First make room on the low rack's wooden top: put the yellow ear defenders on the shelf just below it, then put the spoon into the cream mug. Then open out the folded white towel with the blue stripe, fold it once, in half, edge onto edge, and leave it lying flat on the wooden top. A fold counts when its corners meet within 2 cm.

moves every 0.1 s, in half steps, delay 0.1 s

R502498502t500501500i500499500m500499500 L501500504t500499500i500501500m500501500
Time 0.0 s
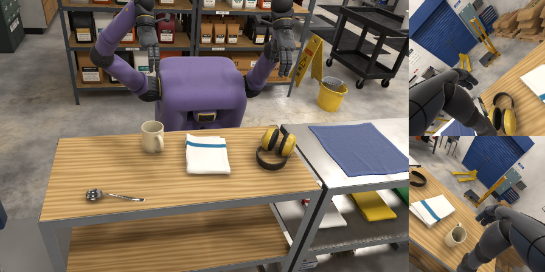C536 R462610507500600501521501402083t517489604i526592607m507592607e409622542 L568601496500600500479500598083t517511604i526408607m507408607e582613566

R512508502498490500500t500504501i500497500m500498500 L502520492500506500500t500496501i500503500m500502500
R530524504498476502500t500513503i500490501m500495501 L501550476500516498500t500487503i500510501m500505501
R540536502498466502500t500507502i500497501m500498501 L503570464502520498500t500493502i500503501m500502501
R543538500496464501500t500513502i500492501m500497501 L503574462502522498500t500487502i500508501m500503501
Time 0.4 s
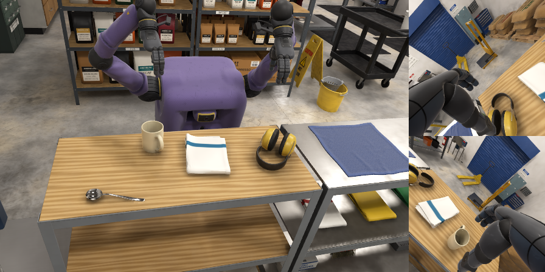C536 R468615507500600499537499407073t517498606i526587607m507587607e408626539 L568611491501600501489499599073t517502606i526413607m507413607e592617563

R542538502496464499500t500499500i500500499m500501500 L501574464502522498500t499500500i500500499m500499500
R542536504498464500500t500512501i500490500m500496500 L501572464500522498500t500488501i500510500m500504500e537538477
R540538502498464502500t500497498i500498499m500498499 L501574464500522498500t500503498i500502499m500502499e529536475
R540538502496464501500i500498499m500498499 L501572464503522496500i500502499m500502499e522542474
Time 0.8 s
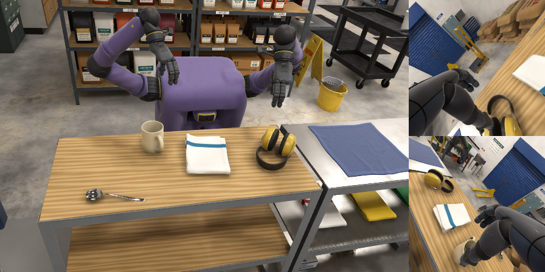C536 R476623506500600497558498418063t517505608i526583607m507583607e408630535 L568626483503600502503498600063t517495607i526417607m507417607e599623560

R542538502496464499500t500495498i500497499m500497499 L502574462503522496500t500505498i500503499m500503499e516542471
R542536502498464500500t500500499i500498500m500499500 L499572463502524498500t500499500i500502500m500501500
R540536502498464502500t500514500i500490500m500494500 L501572464502522498500t501486500i500510500m500506500
R542538502496464501500t500505500i500495500e511520478 L503572464500522498500t500496500i500505500
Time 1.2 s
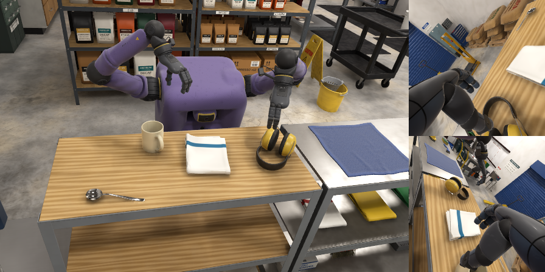C536 R486633506501600494580496440060t517504606i526579607m507579607e409636528 L569645473506600503523496597059t517495606i526421607m507421607e604634552

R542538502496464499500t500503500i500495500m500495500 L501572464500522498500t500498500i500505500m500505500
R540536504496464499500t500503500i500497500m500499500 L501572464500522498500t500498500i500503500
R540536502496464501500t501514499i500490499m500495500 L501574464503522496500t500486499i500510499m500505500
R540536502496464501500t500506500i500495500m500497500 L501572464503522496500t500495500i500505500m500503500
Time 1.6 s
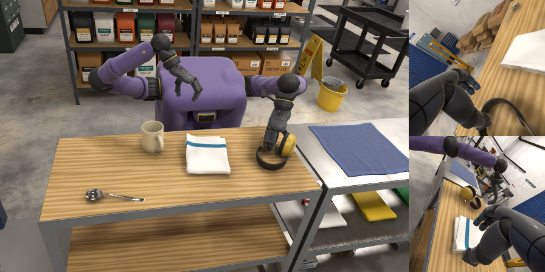C536 R494641506502600491592495462050t517509606i526575607m507575607e411640525 L569659465508600503537494593050t517491606i526426607m507426607e605642548

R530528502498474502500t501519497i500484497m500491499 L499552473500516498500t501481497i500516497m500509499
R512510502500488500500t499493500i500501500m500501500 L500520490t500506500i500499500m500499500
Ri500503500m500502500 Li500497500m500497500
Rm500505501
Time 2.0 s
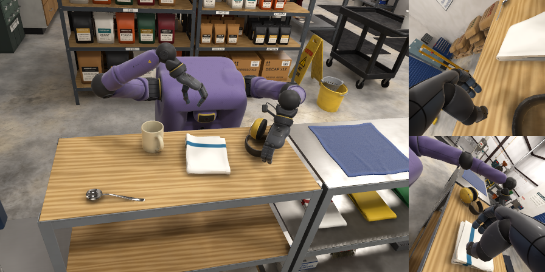C536 R499646506503599490597495477039t517515605i526569606m507569606e414643521 L569668460510599503546493589039t517485606i526431606m507431606e603648544

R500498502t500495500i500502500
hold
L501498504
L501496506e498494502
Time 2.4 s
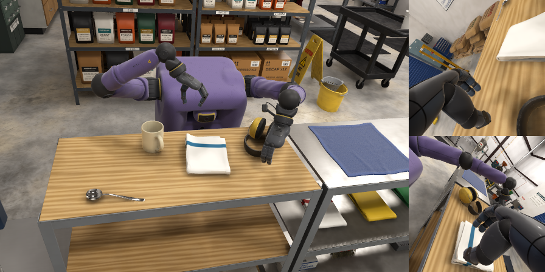C536 R499646505503599491597495477045t516510605i526571607m507571607e414643521 L569668460510600503545493589046t517490606i526429606m507429606e603649544

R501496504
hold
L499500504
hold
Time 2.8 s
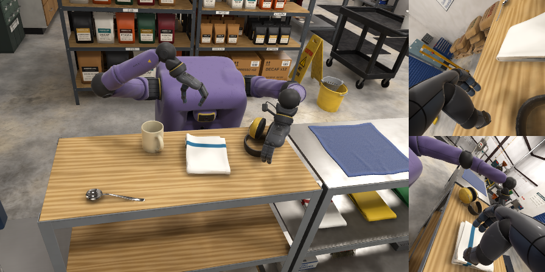C536 R500646506503599490597495477045t516510605i526571607m507571607e414643521 L569668461509600503545493589046t517490606i526429606m507429606e603647544

L496498511
L484496540499500504500
L471498566499500506500
L464506577499500506500
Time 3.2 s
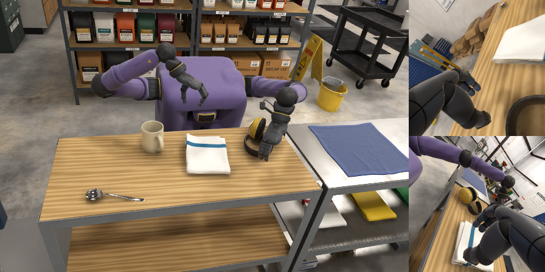C536 R500646506503600491597495477045t516510605i526571607m507571607e414643521 L566668468507600502546494589046t517490606i526429606m507429606e610647548

L466516569499500506500
L479528545
L490540520500500502500e517514505
L496546507
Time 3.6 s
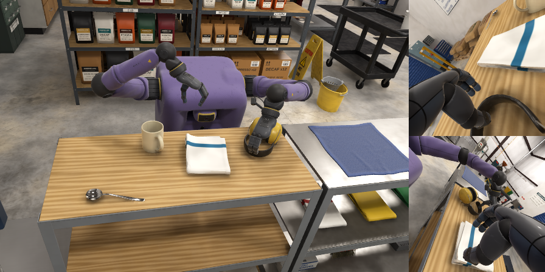C536 R500646506503599491597495477045t516510605i526571607m507571607e414643521 L560675478505600501546497589046t517490606i526429606m507429606e617649552

L499542504
L501524504
hold
hold
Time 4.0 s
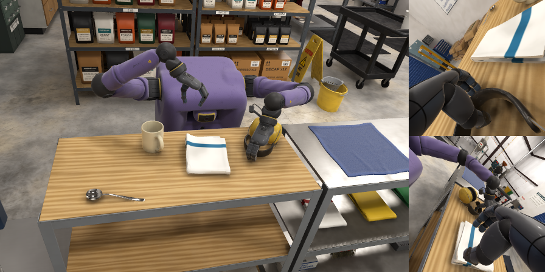C536 R500646506503600491597495477045t516510605i526571607m507571607e414643521 L561681478505600501546497589046t517490606i526429606m507429606e619652552

Lt500494500i500505500m500505500
hold
Lt500494500i500505500m500505500
Lt500496500i500505500m500505500
Lt500496500i500505500m500505500
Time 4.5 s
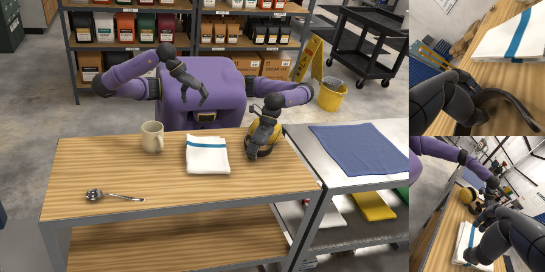C536 R500646506503599490597495477045t516510605i526571607m507571607e414643521 L560681478505600502546497589035t517484606i526434606m507434606e619652552

Lt500496500i500505500m500505500
Lt500496500i500505500m500505500
Lt500496500i500505500m500505500
Lt500496500i500505500m500505500
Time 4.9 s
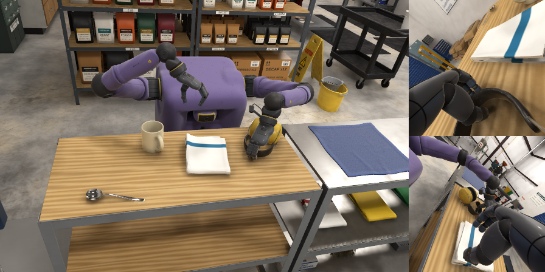C536 R500646506503599491597495477045t516510605i526571607m507571607e414643521 L560681478505600502546497589024t517480606i526441606m507441606e619652552

Lt499496500i500504500m500504500
L500498502t499496500i500504500m500504500
Lt500496500i500504500m500504500
Lt500495500i500504500m500504500
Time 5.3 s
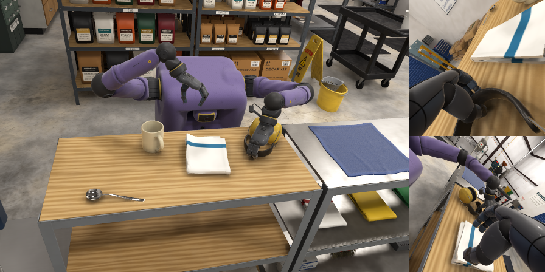C536 R500646506503599491597495477045t516510605i526571607m507571607e414643521 L560681478505600502546497589014t517476606i526446606m507446606e619652552

Lt500495500i500504500m500504500
Lt500495500i500505500m500505500
Lt500498500i500499500m500505500
Lt500500499m500505500
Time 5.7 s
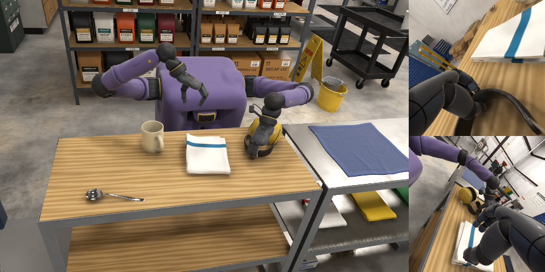C536 R500646506503599491597495477045t516510605i526571607m507571607e414643521 L560681478505600502546497589007t517472606i526450607m507450607e619652552

Lt501489496i500506497m500503498
Lt503475490i500515492m500509496
Lt505464481i500523486m500513493
Lt505464480i500524485m500514493
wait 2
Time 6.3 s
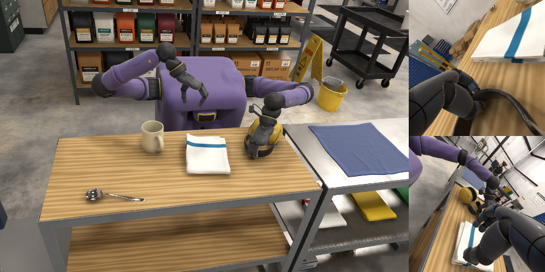C536 R500646506503599491597495477045t516510605i526571607m507571607e414643521 L560681478505600502545496589002t517469605i526451606m507451606e619652552

L493494513500516500500
L485492524500530500500
L484492527500534500500
L484492527500534500500
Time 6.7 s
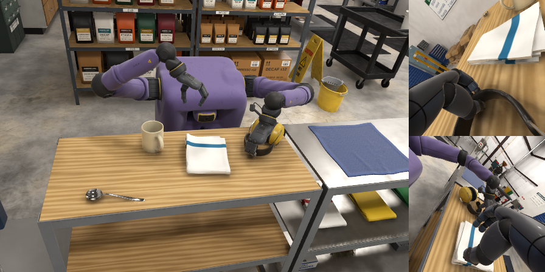C536 R500646506503599491597495477045t516510605i526571607m507571607e414643521 L559680480505600501555496583002t517469605i526451606m507451606e620653552

L484494527500534500500
L484494527500534500500e502506500
L484492527500534500500
L486492528500534500500
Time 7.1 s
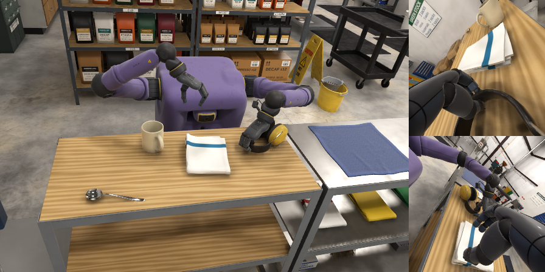C536 R500646506503600491597495477045t516510605i526571607m507571607e414643521 L555679487505600499577497564002t517469605i526451606m507451606e620655552

L486496528500534500500
L488498528500534500500
L488496528500534500500
L490496531500534500500
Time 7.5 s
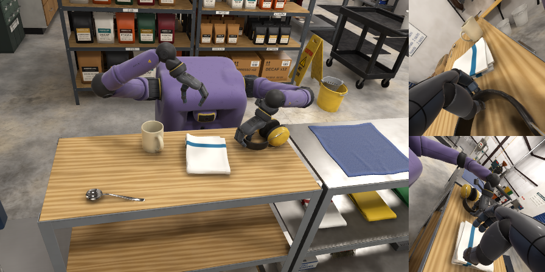C536 R500646506503599491597495477045t516510605i526571607m507571607e414643521 L552679492505600498591497542002t517469605i526451606m507451606e620658551

L492498531500534500500
L492500529500534500500
L492502529502534500500
L494502529502534500500e493506493
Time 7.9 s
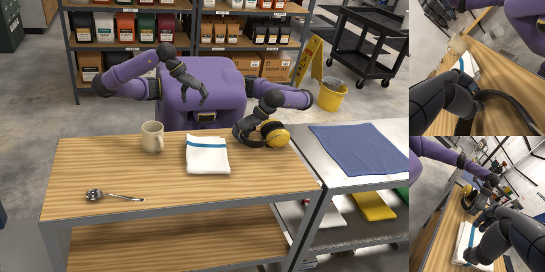C536 R500646506503599490597495477045t516510605i526571607m507571607e414643521 L550679499504600497598497517002t517469605i526451606m507451606e620661550

L494502529500532500500
L494502531500532500500
L494502531500534500500
L495502527500532500500t503473487i500519489m500511495
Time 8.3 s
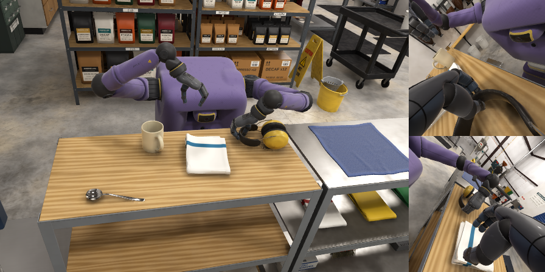C536 R500646506503599491597495477045t516510605i526571607m507571607e414643520 L549680504503600496600497495002t517469605i526451606m507451606e619661549

L496500518500520500500t501490497i500507497m500504499
Lt500501500i500499500m500499500
Lt500503500i500497500m500497500
Lt500504500i500495500m500495500
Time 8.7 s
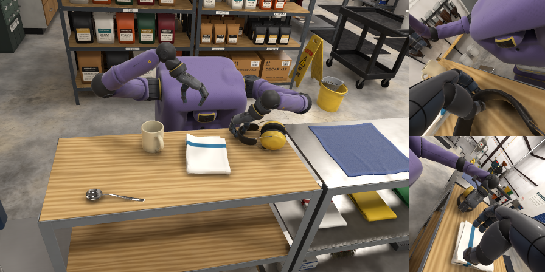C536 R500646506503599491597495477045t516510605i526571607m507571607e414643520 L548681508503600496598497480006t517471606i526449607m507449607e619663548

Lt500514499i500485499m500486499
Lt500513500i500487500m500488500
Lt500508500i500492500m500493500
Li500498500
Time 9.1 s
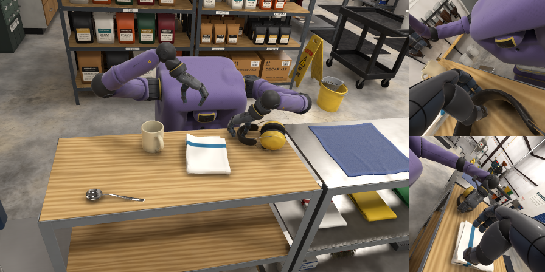C536 R500646506503599491597495477045t516510605i526571607m507571607e414643520 L548681507502600496598497480028t517481605i526438606m507438606e619663548

hold
hold
hold
L507462505
L513428507
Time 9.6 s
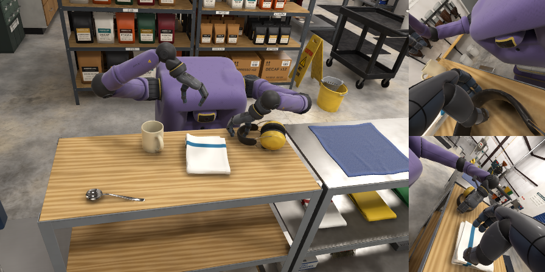C536 R500646506503599491597495477045t516510605i526571607m507571607e414643520 L549680508503600496598497480032t517484606i526436607m507436607e619663548

L519416508e491458506
R505500503 L526422511500498500500e494458509
R542514504 L543432519500488500500e516472524
R582528508502498502500 L558446526502476500500e535480538
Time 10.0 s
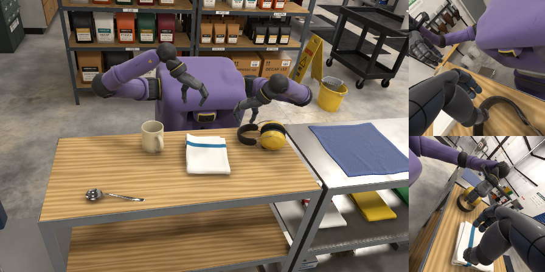C536 R503647506503599490597494477045t516510605i526571607m507571607e417643519 L555661510503600496599497484032t517484606i526436607m507436607e619653552

R602534510503498505500 L571458531502470502500
R602534510504498503500e582494476 L577464536502466502500
R600534510504498503500e583494482 L578466538502466500500
R596534509504498503500e586496487 L578466538502466500500
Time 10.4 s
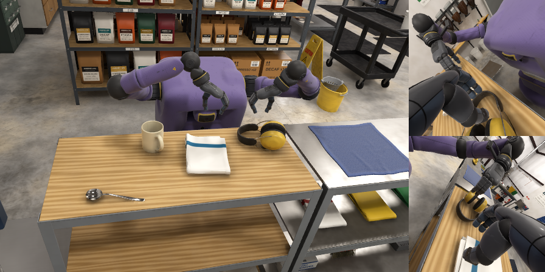C536 R526655507500600493598498479045t516510605i526571607m507571607e435640515 L572653517502600498600498509032t517484606i526436607m507436607e630651564

R591536506e584504488 L578468538502466502500
R583534504500498500500e573508492 L576468538500466502500
R569534503 L576466538500468500500
R555532499500500500500 L577466536502468500500
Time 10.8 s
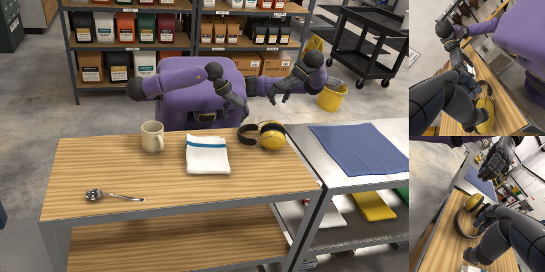C536 R544663508499600495598500480045t516510605i526571607m507571607e451641513 L590646525501600499594500534032t517484606i526436607m507436607e639651577

R531520498 L577466536502466502500
L571468534502468502500
L540480522502482500500
L511492508500494498500
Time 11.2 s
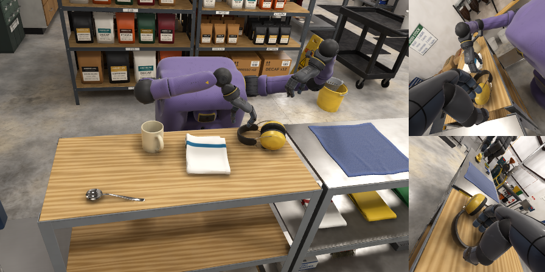C536 R549666508499600495598500480045t516510605i526571607m507571607e455642513 L604641531499600500585501553032t517484606i526436607m507436607e642652586

hold
R498498502
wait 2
L494496501
R495496503 L492496500
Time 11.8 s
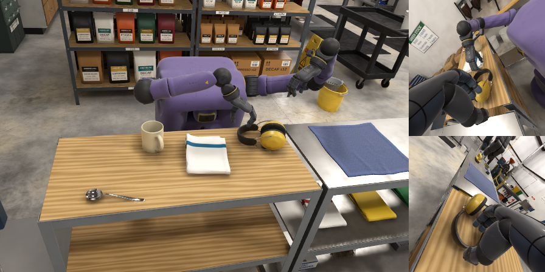C536 R549666507499600495598500480045t516510605i526571607m507571607e455642513 L604641531500600500584500554032t517484606i526436607m507436607e642652586

hold
hold
hold
R496514501502500498500
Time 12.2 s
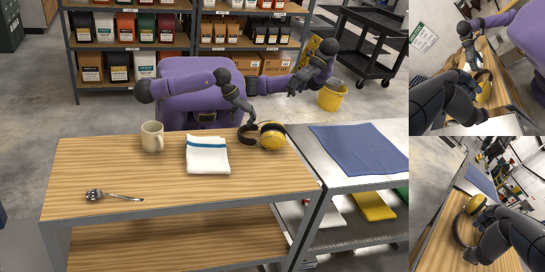C536 R549666508499600495598500480045t516510605i526571607m507571607e455642513 L604641531500600500584500554032t517484606i526436607m507436607e642651586

R496532501504500499500
R496538499504500499500
R496538501504500499500
R496538501504500499500
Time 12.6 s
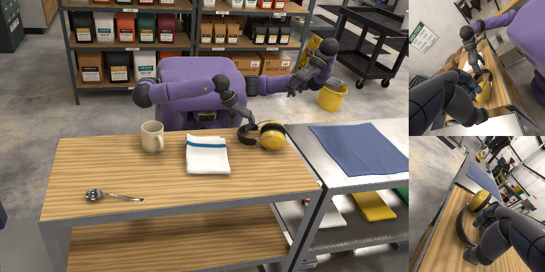C536 R548673507499600498598500480045t516510605i526571607m507571607e454646511 L604641531500600500584500554032t517484606i526436607m507436607e642651586

R496534501504500499500
R496520501e499510496
hold
hold
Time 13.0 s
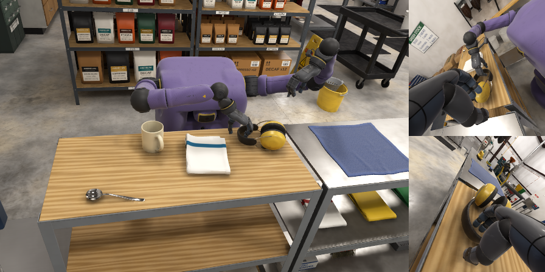C536 R548680507500600500598500480045t516510605i526571607m507571607e452650509 L604641531500600500584500554032t517484606i526436607m507436607e642652586

Rt500506500i500495500m500495500
hold
Ri500495500m500495500
Rt500504500i500495500m500495500
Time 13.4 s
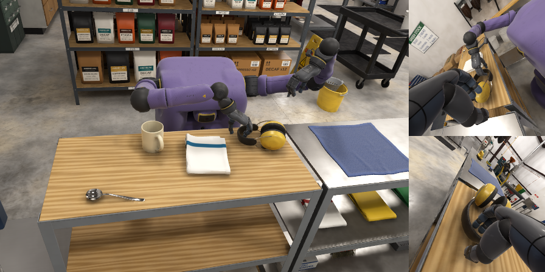C536 R548679507500600500598500480036t517515605i526566607m507566607e452650509 L604641531500600500584500554032t517484606i526436607m507436607e642651586

Rt500503500i500495500m500495500
Rt500503500i500495500m500495500
Rt500503500i500495500m500495500
Rt500504500i500495500m500495500
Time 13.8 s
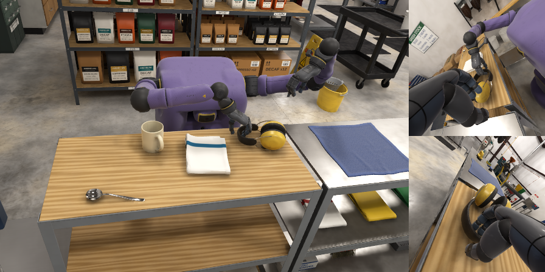C536 R548679507500600500598500479028t517518605i526561607m507561607e452650509 L604641531500600500584500554032t517484606i526436607m507436607e642651586

Rt500504500i500495500m500495500
Rt500504500i500495500m500495500
Rt500504500i500495500m500495500
Rt500504500i500495500m500495500
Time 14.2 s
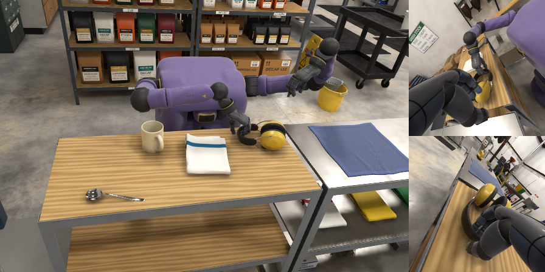C536 R548679507500600500598500480016t517523606i526554607m507554607e452650509 L604641531500600500584500554032t517484606i526436607m507436607e642651586

Rt500504500i500500499m500495500
Rt500504500i500502500m500495500
Rt500505500m500495500
Rt500499500
Rt500499500m500494500
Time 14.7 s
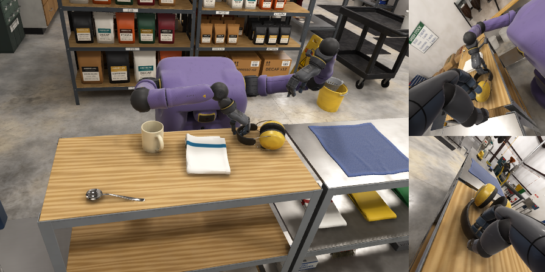C536 R548679507500600500598500480009t517527606i526552607m507552607e452650509 L604641531500600500584500554032t517484606i526436607m507436607e642651586

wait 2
Rt500502500i500501500m500498500
Rt501516495i500490495m500494497
Rt503527489i500483491m500490495
R497492504500500498500t502524491m500491496
R489468504496500487500t503526489i500483491m500490496
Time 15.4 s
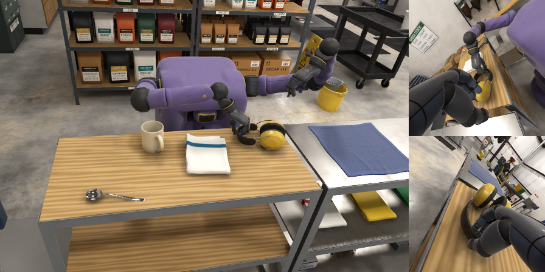C536 R548679507500600500598500479006t517528605i526549606m507549606e452649509 L604641531500600500584500554032t517484606i526436607m507436607e642651586

R481440504495500475500t503526488i500482490
R466424508494502470500m500489495
R455420511494504470500t503526487i500478487m500487493e431490509
R448418514493506472500t504527486i500474484m500484492e428486514
